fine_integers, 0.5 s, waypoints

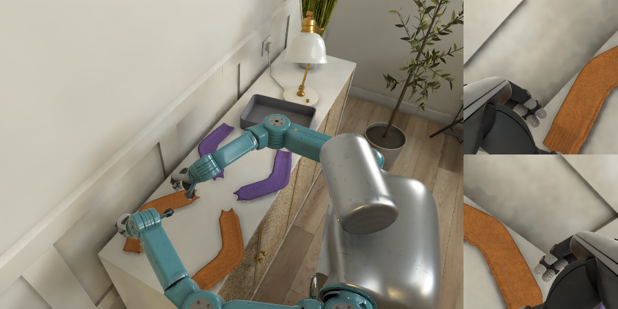R 658 -115 62, 2 0 -100, 93 -36 2, 47, tips 15 16 124, 21 78 125, 4 78 125. L 730 102 64, 2 0 -100, -96 28 -2, 48, tips 15 -16 124, 21 -81 126, 4 -78 125. Base. Camera 237 571 1063, 23 -66 -72, -94 -33 0
65787,-11452,6210,25759,17762,156,4720,1531,1572,12422,2076,7780,12535,431,7804,12514,73024,10226,6353,-18834,25002,-213,4826,1503,-1611,12444,2070,-8092,12565,421,-7782,12516,0,0,0

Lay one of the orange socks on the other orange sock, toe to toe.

65725,-11634,1164,25765,17760,152,4782,1546,1538,12424,2072,7881,12542,435,7846,12541,72931,10082,1257,-18842,25004,-195,4780,1514,-1567,12435,2073,-7817,12563,422,-7827,12494,0,-10,0
